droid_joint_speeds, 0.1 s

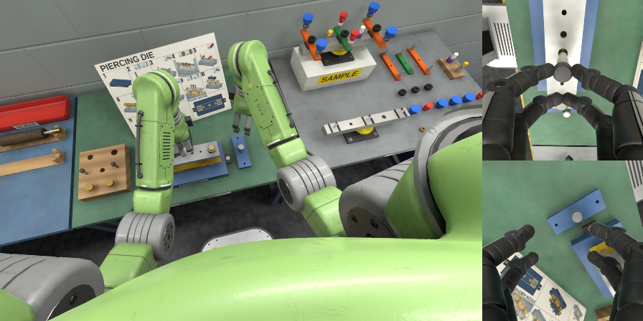R joints -10 -15 72 53 125 141 -16, 491 -127 190, 0 0 -100, -88 48 0, 61, tips 19 -38 146, 18 39 147, -18 39 147, -18 -39 147. L joints -17 -14 55 77 107 163 -56, 448 85 192, 0 -1 -100, 100 0 0, 16, tips 18 16 146, 18 -16 146, -18 -7 143, -18 7 143. Torso joints 833. Base. Head -13 67. Camera 90 -14 835, 38 -9 -92, -23 -97 0

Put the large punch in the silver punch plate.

[0.00, 0.00, 0.00, 0.00, 0.00, 0.00, 0.00, 0.51, 0.000, 0.000, 0.000, 0.000, 0.000, 0.000, 0.000, 0.000, 0.000, 0.000, 0.000, 0.000, 0.02, 0.04, -0.16, 0.10, 0.09, -0.10, 0.07, 0.99, 0.000, 0.000, 0.000, 0.000, 0.000, 0.000, 0.000, 0.000, 0.000, 0.000, 0.000, 0.000, 0.000, 0.000, 0.000, 0.00, 0.00, 0.00]
